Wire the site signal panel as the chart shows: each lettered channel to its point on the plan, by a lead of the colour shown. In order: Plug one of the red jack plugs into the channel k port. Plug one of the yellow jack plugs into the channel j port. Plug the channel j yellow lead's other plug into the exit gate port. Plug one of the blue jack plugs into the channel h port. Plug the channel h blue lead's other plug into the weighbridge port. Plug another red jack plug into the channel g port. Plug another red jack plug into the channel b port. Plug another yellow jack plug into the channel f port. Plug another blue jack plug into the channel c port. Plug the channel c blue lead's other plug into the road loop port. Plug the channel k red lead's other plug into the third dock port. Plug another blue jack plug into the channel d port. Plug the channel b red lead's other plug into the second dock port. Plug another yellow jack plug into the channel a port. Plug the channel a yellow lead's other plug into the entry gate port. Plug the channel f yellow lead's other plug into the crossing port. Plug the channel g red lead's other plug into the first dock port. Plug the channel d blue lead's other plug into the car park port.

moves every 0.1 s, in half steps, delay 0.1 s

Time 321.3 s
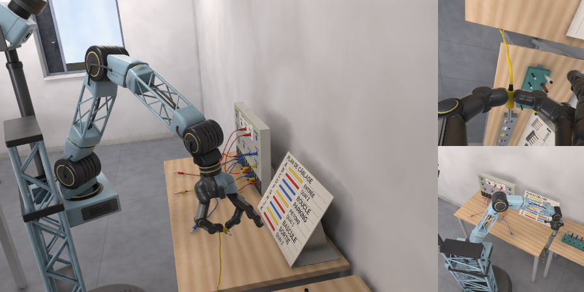C522 R494650462514599492593489535006t500484658i530596676m500513661r470596676e407539542

R490480497
R482458494
R471428489497500500500
R463408488
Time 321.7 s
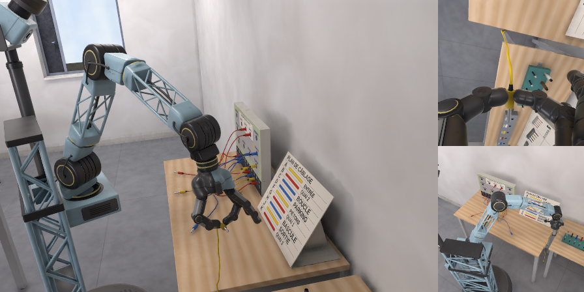C522 R492644462514599492593489535006t500484658i530596676m500513661r470596676e405538543

R459394486497500500500
R457388488497500500500
R459390489497500500500
R460396491497500500500
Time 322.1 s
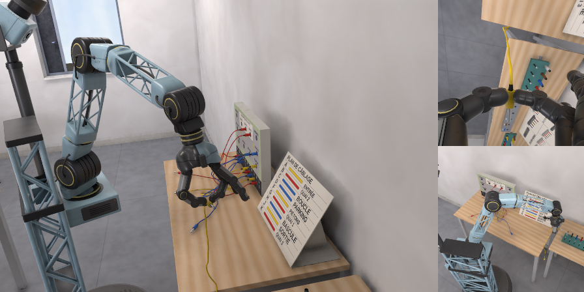C522 R484623459515598490593490535006t500484658i530596676m500513661r470596676e395532547

R465396492497500500500
R472396494497500500500
R483390498497498500500
R492388499497496500500
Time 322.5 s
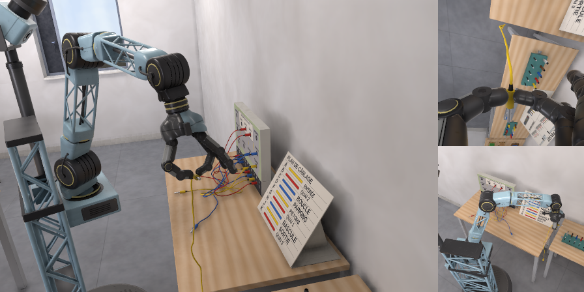C522 R477601458516598487593489536006t500484658i530596676m500513661r470596676e387528550

R498386497497496500500
R498386497497496500500
R497386500496496498500
R500384503496496498500
